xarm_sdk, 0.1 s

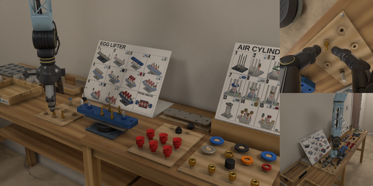R 570 253 852, 0 0 -100, 75 67 0, 22, tips 0 -24 176, 30 124 157, 0 22 178, -30 124 157. Base. Camera -279 -722 1381, 79 50 -36, 53 -85 -1
arm.set_servo_cartesian([569.8, 253.3, 851.5, -179.7, 0.1, 131.8])
arm.set_gripper_position(123)
arm.move_thumb(0.0, -23.7, 176.0)
arm.move_index(30.3, 124.4, 157.4)
arm.move_middle(0.0, 21.6, 178.2)
arm.move_ring(-30.3, 124.3, 157.0)
base.move(0.0, 0.0, 0.0)

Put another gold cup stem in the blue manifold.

arm.set_servo_cartesian([570.9, 253.3, 840.3, -180.1, 0.1, 131.8])
arm.set_gripper_position(126)
arm.move_thumb(0.0, -24.5, 176.0)
arm.move_index(30.3, 123.9, 157.6)
arm.move_middle(0.0, 21.7, 178.1)
arm.move_ring(-30.3, 124.2, 157.2)
